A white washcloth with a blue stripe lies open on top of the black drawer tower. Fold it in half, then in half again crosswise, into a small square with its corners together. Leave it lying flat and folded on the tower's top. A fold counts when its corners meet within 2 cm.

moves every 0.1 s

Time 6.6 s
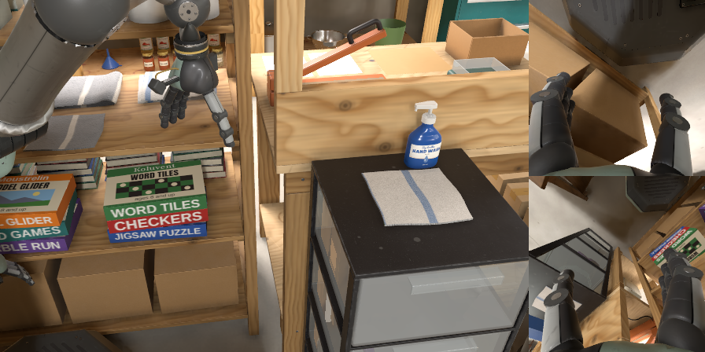C536 R467626464500600500420500561126t500425645i523574647m500574647r477574647e449543392 L303787508506600507423509437126t500575645i523426647m500426647r477426647e252662466

R499499500
R500499500
R503498500501500499500
R508497500503500498500
R514496500505500498500
R520496500507500497500
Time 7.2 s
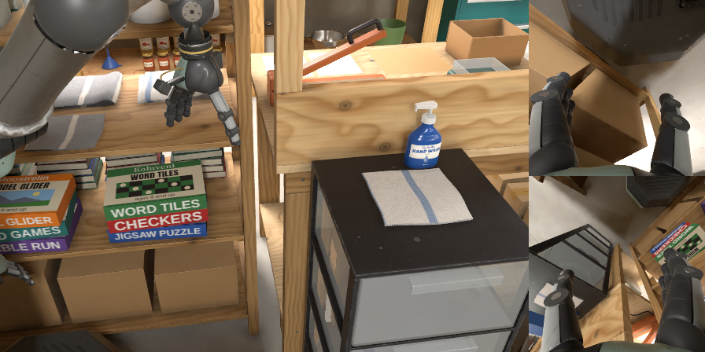C536 R470625464501600504420499560126t500425645i523574647m500574647r477574647e449544389 L303787508506600507423509437126t500575645i523426647m500426647r477426647e252662466

R526495499508500496500
R531494497509499494500
R536494495510499493500
R540495493510499493500
R543498491509500492500
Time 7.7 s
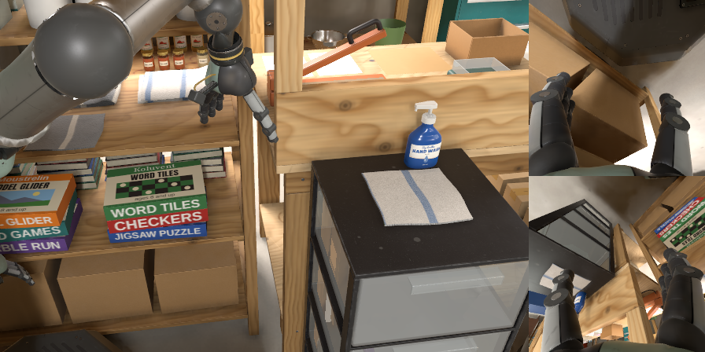C536 R489622462511597522419496559126t500425645i523574647m500574647r477574647e451555379 L303787508506600507423509437126t500575645i523426647m500426647r477426647e252662466

R546501490509500491500e507533483
R546505489508499490500e510538485
R547509488506498490500e511539488
R547514488504498490500e512539493
R545519491502497490500e513539498
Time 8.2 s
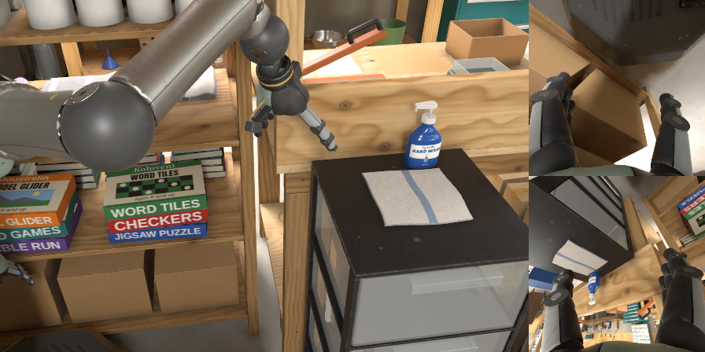C536 R513625457524591535418500557126t500425645i523574647m500574647r477574647e456574372 L303787508506600507423509437126t500575645i523426647m500426647r477426647e252662466

R543522494500496489500e515539504
R540524498497495490500e516538508
R537526502495494490500e518534515
R533526507493493491500e518528519
R530524511491492491500e518525523
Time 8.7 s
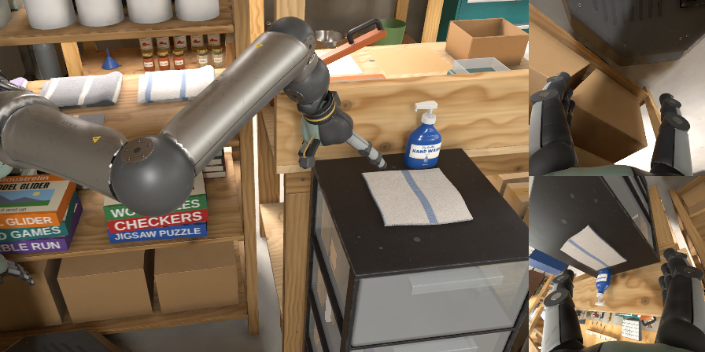C536 R537640456537587534413518546126t500425645i523574647m500574647r477574647e465593378 L303787508506600507423509437126t500575645i523426647m500426647r477426647e252662466

R528522514489491490500e518521526 L499500500e500500501
R525518516488490490500e518517528
R523511518487490490500e516511529
R520508518486490491500e515506530
R518502517487491491500e513501529
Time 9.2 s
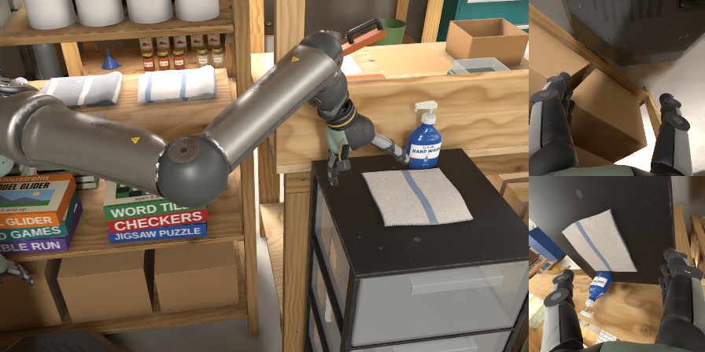C536 R551648465546586522412541523126t500425645i523574647m500574647r477574647e474601394 L303787508506600507423509437126t500575645i523426647m500426647r477426647e252662466

R516498516487491492500e511499527
R514495514487492492500e509498526
R512492512488493492500e507496522
R510491510490494493500e505496518
R507491508491495495500e505495516
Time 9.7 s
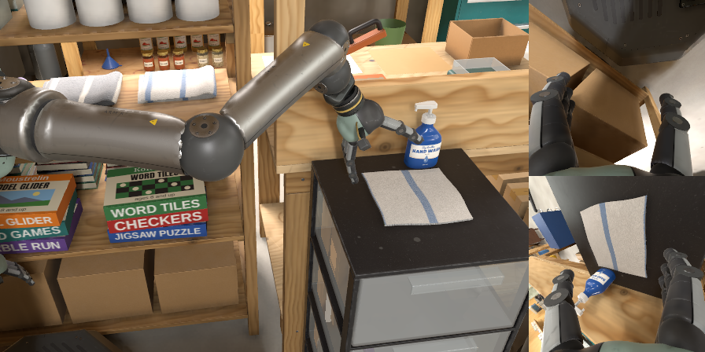C536 R559647471554583511416554501126t500425645i523574647m500574647r477574647e478600407 L303787508506600507423509437126t500575645i523426647m500426647r477426647e252662466

R505492506493497496500e503497514
R504493504495498497500e503497509
Re502498504
R499498500499499499500
R499498500500500499500
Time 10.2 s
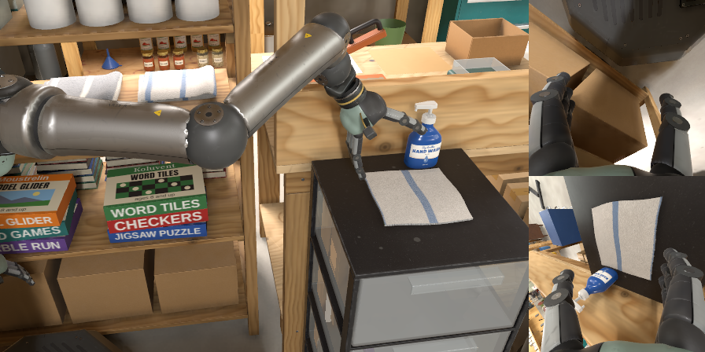C536 R562644474558581506419558491126t500425645i523574647m500574647r477574647e479598411 L303787508506600507423509437126t500575645i523426647m500426647r477426647e252662466

R499497500
hold
R498499500
hold
R506504500t500504500i500496500m500496500r500496500
R518513500t500507500i500493500m500493500r500493500
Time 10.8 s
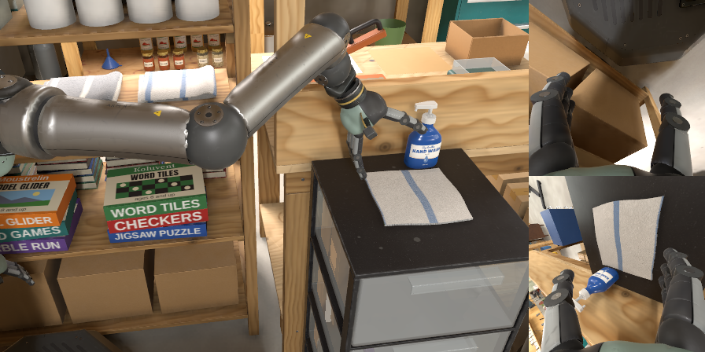C536 R563644474558581506419559491126t500425645i523573647m500573647r477573647e479599411 L303787508506600507423509437126t500575645i523426647m500426647r477426647e252662466

R525519500t500510500i500490500m500490500r500490500
R526519501500500500500t500510500i500490500m500490500r500490500
R523517501t500508502i500497501m500497501r500497501
R520515500500501500500t500496500i500501500m500501500r500501500
R518513500t500498499i500499499m500499499r500499499
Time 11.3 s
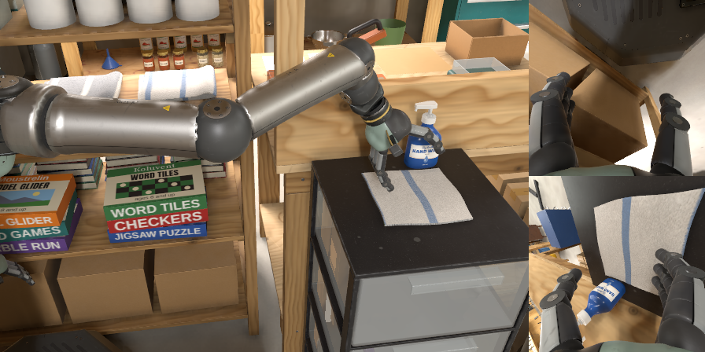C536 R577655474557582506419558492110t500436646i523563647m500563647r477563647e481601420 L303787508506600507423509437126t500575645i523426647m500426647r477426647e252662466

R517512501500500500500t500501498
R512508500i500497499m500497499r500497499
R504502500t500507501i500497501m500497501r500497501
Rt500519502i500490502m500490502r500490502
Rt500501500i500500501m500500501r500500501
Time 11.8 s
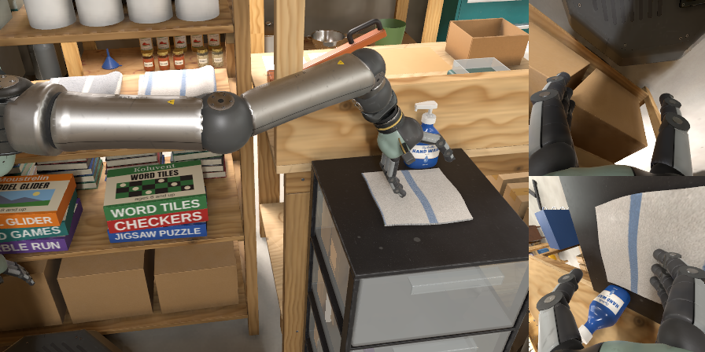C536 R582659474557582505418557492103t500438645i523559647m500559647r477559647e481602426 L303787508506600507423509437126t500575645i523426647m500426647r477426647e252662466

Rt500504500i500497500m500497500r500497500
Rt500493499i500505499m500505499r500505499
Rt500495499
R497498500
hold
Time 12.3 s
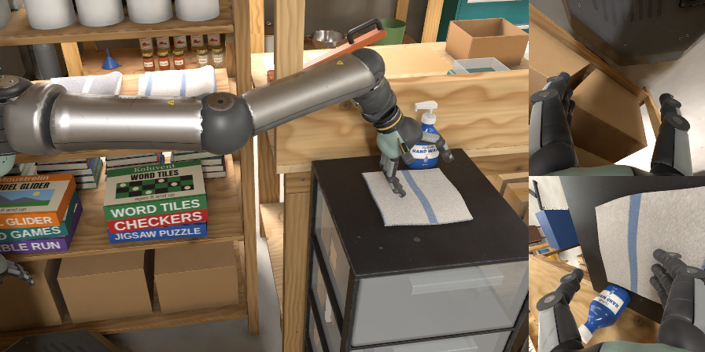C536 R582659474557582505419558492102t500439645i523560647m500560647r477560647e481602426 L303787508506600507423509437126t500575645i523426647m500426647r477426647e252662466

R498498500
hold
hold
hold
R499501500
R499503500
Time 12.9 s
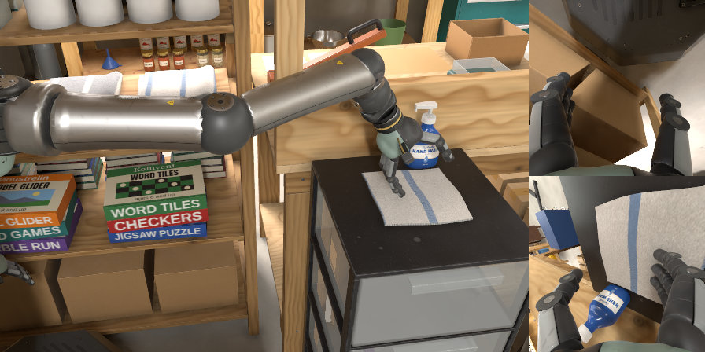C536 R582659474557582506419558492103t500439645i523560647m500560647r477560647e481602426 L303787508506600507423509437126t500575645i523426647m500426647r477426647e252662466

R498504500
R498504500
R499504499
R499504499
R499504500
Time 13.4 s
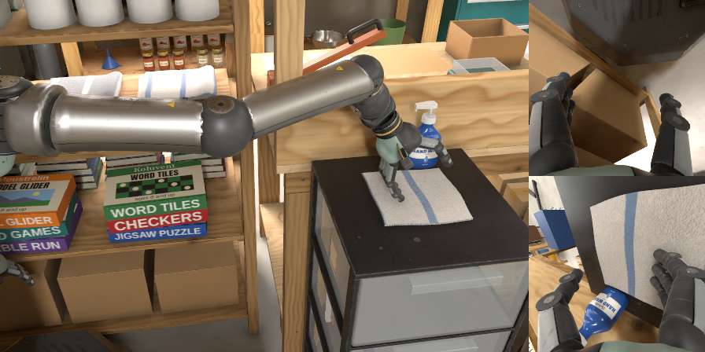C536 R582662474557582505419557492103t500439645i523560647m500560647r477560647e481603426 L303787508506600507423509437126t500575645i523426647m500426647r477426647e252662466

R498504500
R499498500
R499498500
R499499500
hold
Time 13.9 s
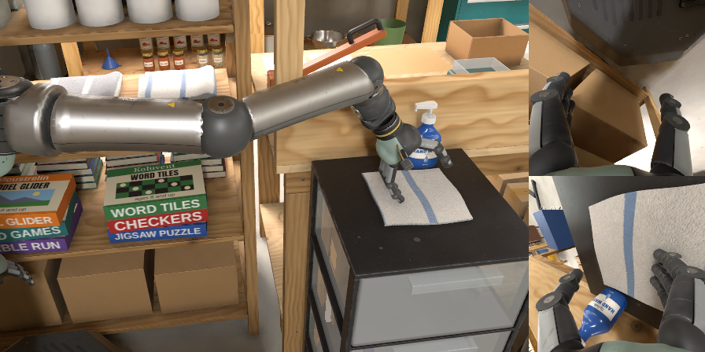C536 R582663474557582506418557492103t500439645i523560647m500559647r477559647e481603426 L303787508506600507423509437126t500575645i523426647m500426647r477426647e252662466

hold
Rm500501499r500501499
Ri500501499
R495500499
R490501498
R487501497m500501500
R485501496
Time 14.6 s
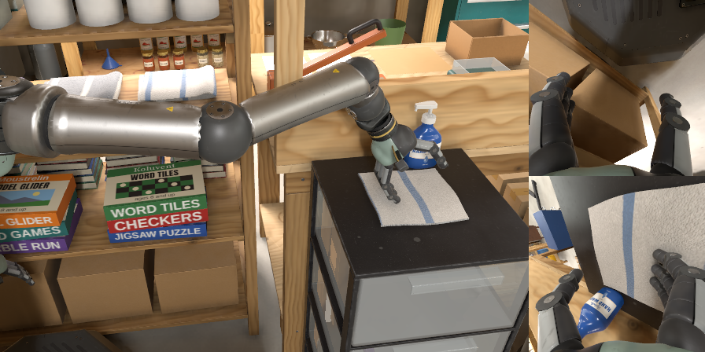C536 R579663474557582505419558492103t500439645i523559646m500559646r477559646e481604422 L303787508506600507423509437126t500575645i523426647m500426647r477426647e252662466

R483502496500499500500i500502500r500502500
R481502496i500503500
R478502495m500503500r500503500
R476502495500499500500r500504500
R475502494i500505500m500504500
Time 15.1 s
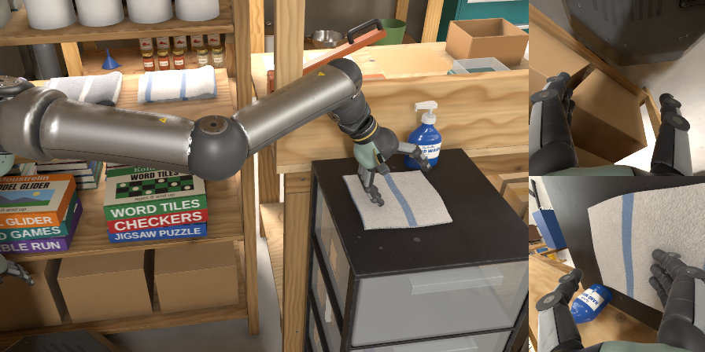C536 R569663472557582507419558491102t500438645i523558647m500558647r477558647e479605411 L303787508506600507423509437126t500575645i523426647m500426647r477426647e252662466

R473502494m500505500
R472502494i500505499r500505499
R474503494500499500500i500506499
R476503495m500505499r500505499
R478502495499499500500i500506499
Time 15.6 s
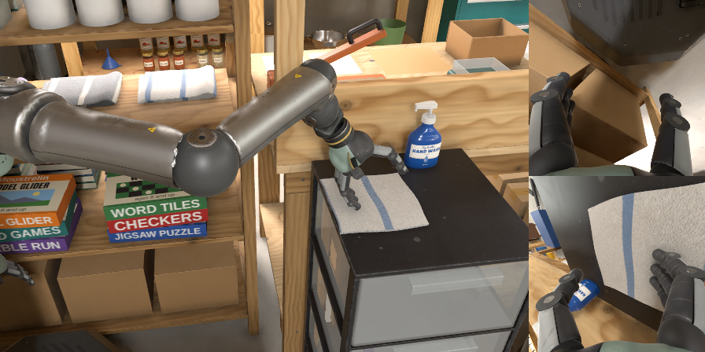C536 R557663469557582507419558491102t500439645i523558647m500558647r477559647e476604401 L303787508506600507423509437126t500575645i523426647m500426647r477426647e252662466

R480503496m500506499
R481503496500499500500m500506499
R486503497i500506498m500506498r500505499
R493503498
hold
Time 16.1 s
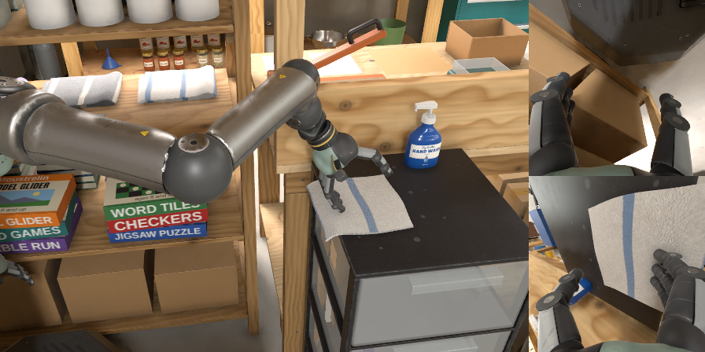C536 R548663467557582508419558490103t500439645i523560646m500560646r477560647e475603396 L303787508506600507423509437126t500575645i523426647m500426647r477426647e252662466

hold
Rm500505499
hold
R495498500499500497500t500503500i500497500m500497500r500498500
R489488499500500492500t500507499i500492500m500492500r500493500
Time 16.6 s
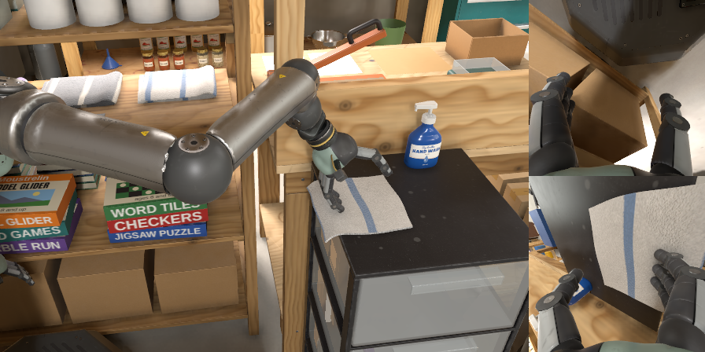C536 R548663467558581508419558490104t500439645i523560646m500560646r477560646e474603396 L303787508506600507423509437126t500575645i523426647m500426647r477426647e252662466

R481482498501500487500t500510500i500488501m500489501r500490500
R471482497502499483500t500510500i500487501m500487501r500488500
R464487496502499482500i500488500m500488500r500488500
R462493495502500482500t500505500i500488500m500488500r500488500
R462500496502499481500t500505500i500488500m500489500r500488500
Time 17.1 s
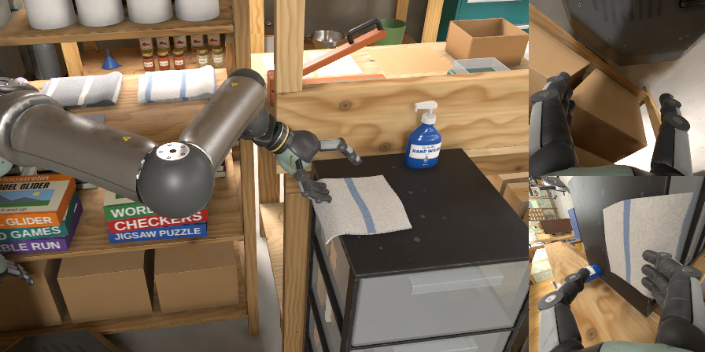C536 R533656465579561510440579491076t500450645i523543646m500543647r477544646e469599384 L303787508506600507423509437126t500575645i523426647m500426647r477426647e252662466

R463509497502499481500t500507500i500488500m500489500r500488500
R468514498502499484500t500509500i500495500m500490500r500490500
R481511499502500490500t500510500i500495500m500495500r500495500
R493504498t500510500i500496500m500496500r500496500
Rt500510500
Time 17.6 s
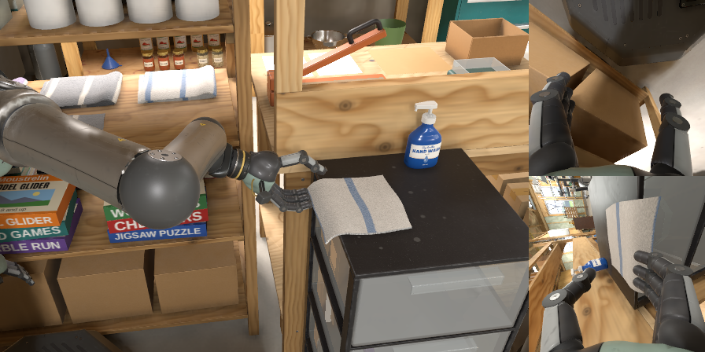C536 R521660464590541512459591495054t500460645i523532647m500532647r477532647e465598378 L303787508506600507423509437126t500575645i523426647m500426647r477426647e252662466

Rt500502500i500498500m500497500
R499498501t500501500m500499500
Rt500503500
Ri500499500m500499500r500499500
Rt500507499i500497500m500497500r500497500
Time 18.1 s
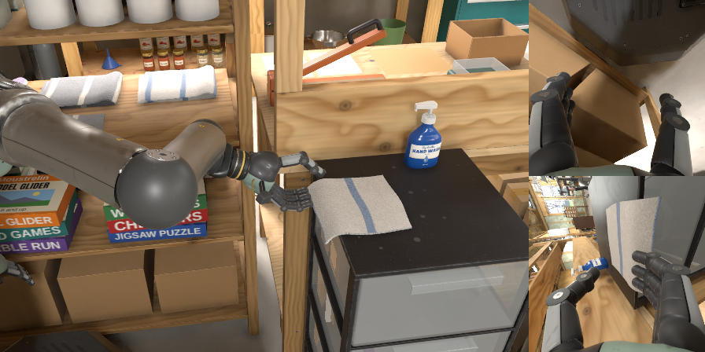C536 R521660464590541513459591494047t500465645i523530647m500530647r477530647e465598378 L303787508506600507423509437126t500575645i523426647m500426647r477426647e252662466

Rt500502500
Rt500504500i500495500m500495500r500495500
Rt500505500i500495500m500495500r500495500
Ri500495500m500495500r500495500
Rt500505500i500495500m500495500r500495500
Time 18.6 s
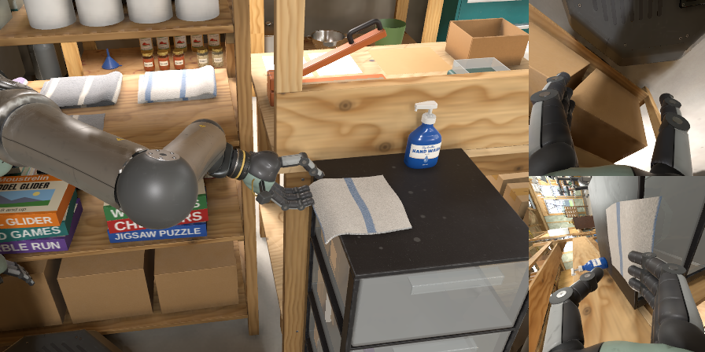C536 R521660464590541513459591494034t500472645i523524647m500524647r477524646e465598378 L303787508506600507423509437126t500575645i523426647m500426647r477426647e252662466

Rt500505500i500495500m500495500r500495500
Rt500505500i500495500m500495500r500495500
Rt500505500i500495500m500495500r500495500
Rt500505500i500495500m500495500r500495500
Rt500505500i500495500m500495500r500495500
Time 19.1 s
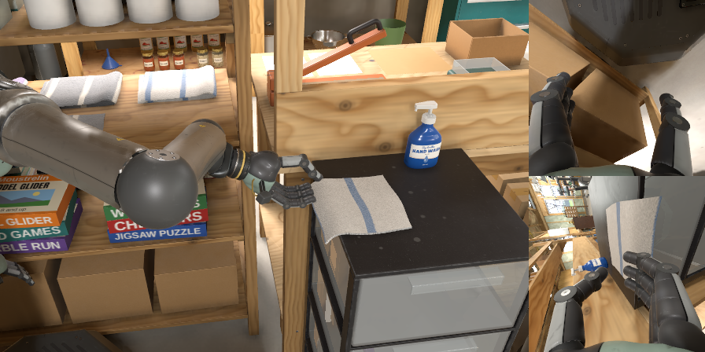C536 R521660464590541513459591494021t500478645i523517647m500517647r477517647e465598378 L303787508506600507423509437126t500575645i523426647m500426647r477426647e252662466

Rt500505500i500495500m500495500r500495500
Rt500505500i500495500m500495500r500495500
Rt500505500i500495500m500495500r500495500
Rt500505500i500495500m500494500r500495500
Rt500505500i500495500m500494500r500495500
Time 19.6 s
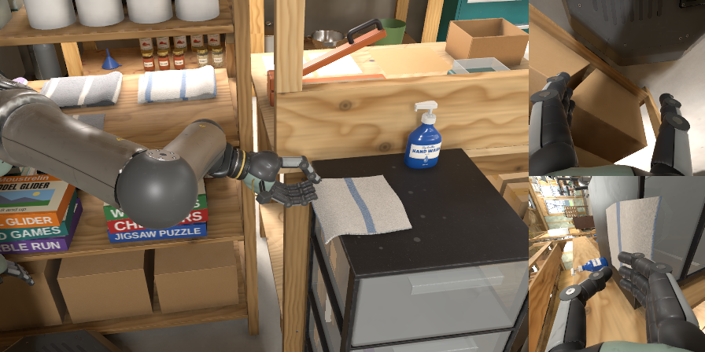C536 R521660464590541513459591494008t500484645i523511647m500510647r477511647e465598378 L303787508506600507423509437126t500575645i523426647m500426647r477426647e252662466

Rt500505500i500495500m500495500r500495500
Rt500505500i500495500r500495500
Rt500505500
Rt500505500
Rt500503499i500498499m500497499
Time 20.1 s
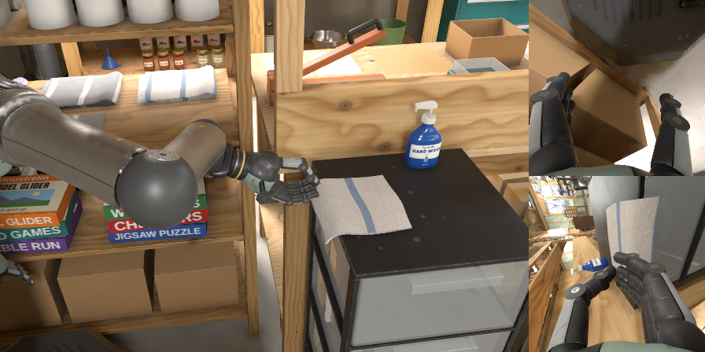C536 R521660464590541513459591494000t500491645i523504647m500506647r477504647e465598378 L303787508506600507423509437126t500575645i523426647m500426647r477426647e252662466

Rt500504498i500498499r500498499
hold
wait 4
Re498496498 Le502499501
hold
R499499501e499493498 Le503498502
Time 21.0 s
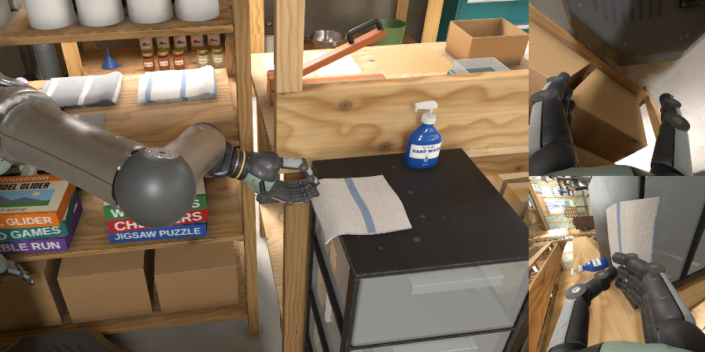C536 R521660464590541513459591494000t500492645i523503646m500506647r477503646e464597377 L303787508506600507423509437126t500575645i523426647m500426647r477426647e253661467

Re499493499 L499501500
R499498500499500499500
R499498501e500493500 Le503497502
Re501491501 Le504496503
Re502492502 Le505495504
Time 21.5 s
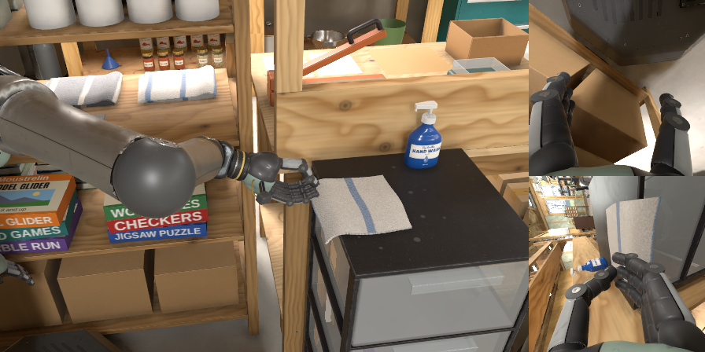C536 R521661464590541512459591494000t500492645i523503646m500506647r477503646e464593377 L303787508506600507423509437126t500575645i523426647m500426647r477426647e255659468

Re502497504 Le505495504
R499497502e503499505 Le506495504
R500497501501499499500e504501506 Le507495504
Re503503506 Le507495504
R500498500e503503506 Le507494505
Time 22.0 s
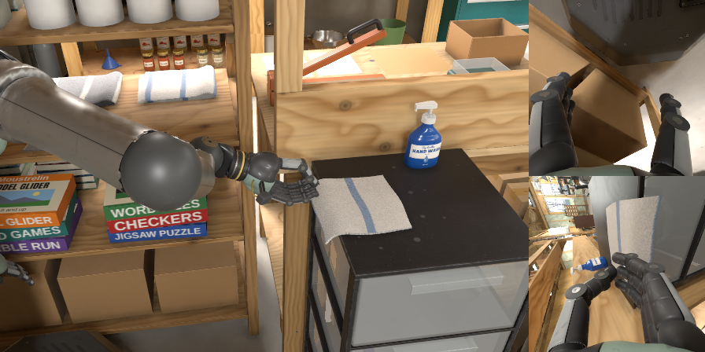C536 R520661464590542513459591494000t500492645i523503646m500506647r477502646e466593380 L303787508506600507423509437126t500575645i523426647m500426647r477426647e258657470

Re503502507 Le507494505
Rt500502499e503501507 L499500500e508494505
Re502501507 Le508494506
Re502500506 L499500501e508494506
Re502499506 Le509494506
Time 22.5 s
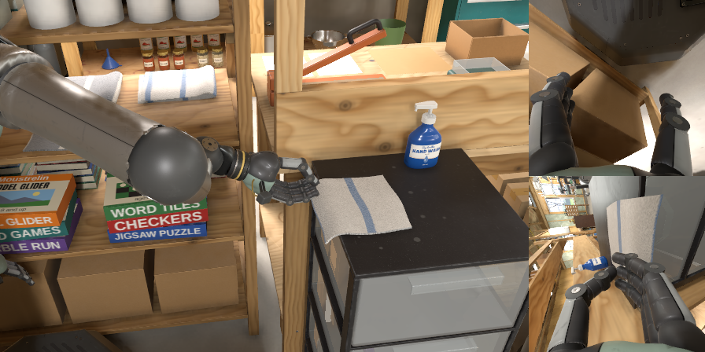C536 R521661464590541513459591494000t500491645i523503646m500506647r477502646e467593383 L303787508506600507423509437126t500575645i523426647m500426647r477426647e262653473

Re501498506 Le509493507
Re501497506 Le510493507
R499499500e501497505 Le510494507
Re500496505 Le510494507
R499499500499500500500e500496504 L499500500e510494507
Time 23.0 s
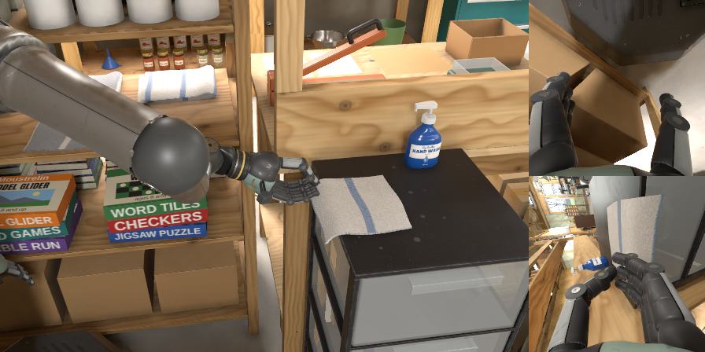C536 R521660464590541513459591494000t500491645i523503646m500506647r477502646e468591386 L303787508506600507423509437126t500575645i523426647m500426647r477426647e267649477

Re500496504 Le510494508
Re500496504 Le510494508
Re500496504 Le510494508
Re500496504 L499500500e510495508
Rt500503499e500496503 Le511495508
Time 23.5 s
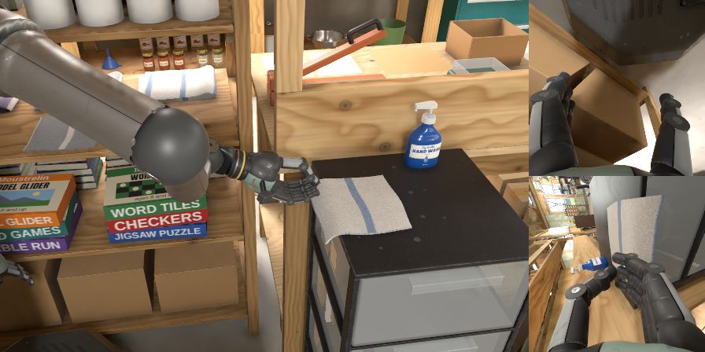C536 R521660464590541513459591493000t500491645i523503646m500506647r477502646e468589389 L303787508506600507423509437126t500575645i523426647m500426647r477426647e273646481

Re500496503 L499500500e511495507
Re500496503 Le510495507
Re500496503 Le509496507
R498498500e500497502 Le508496507
Re499497502 Le508496507
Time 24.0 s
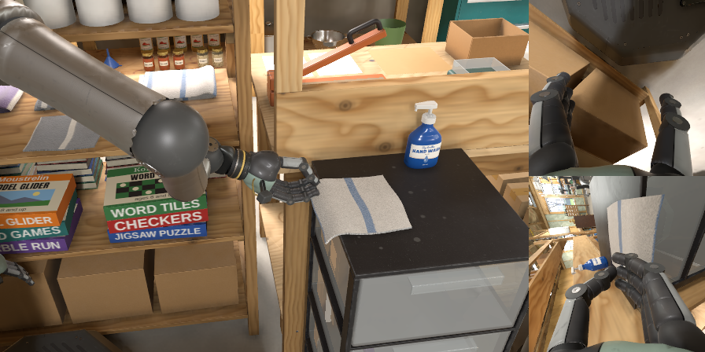C536 R521660464590541513459591494000t500492645i523503646m500506647r477502646e468587390 L303787508506600506423509436126t500575645i523426647m500426647r477426647e278644485

L499500501
Re500497501 Le507497505
hold
Le505497504
hold
